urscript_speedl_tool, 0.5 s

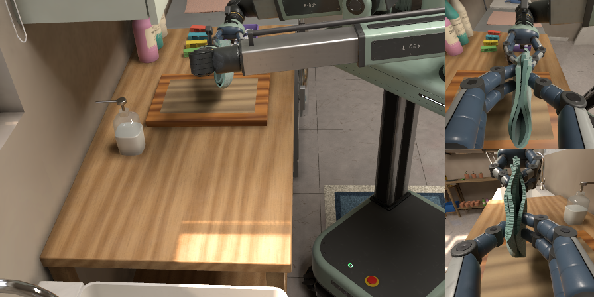R -71 878 1581, -18 9 -98, -98 0 18, 12, tips 0 -21 147, 12 9 148, -12 7 148. L -87 832 1496, 13 39 91, 99 0 -14, 10, tips 0 17 146, 12 -10 147, -12 -11 147. Camera 1051, -6 62 78, 100 9 0

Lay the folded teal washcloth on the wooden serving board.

speedl(in_tool([-0.004, 0.012, -0.002, 0.05, -0.10, -0.06]), a=5) # right
rq_move(255) # right
set_thumb([0.000, 0.007, -0.004]) # right
set_index([0.000, -0.004, -0.003]) # right
set_middle([0.000, -0.006, -0.005]) # right
speedl(in_tool([-0.012, -0.006, 0.004, 0.08, 0.07, 0.02]), a=5) # left
rq_move(254) # left
set_thumb([0.000, 0.000, 0.000]) # left
set_index([0.000, 0.000, 0.000]) # left
set_middle([0.000, 0.000, 0.000]) # left
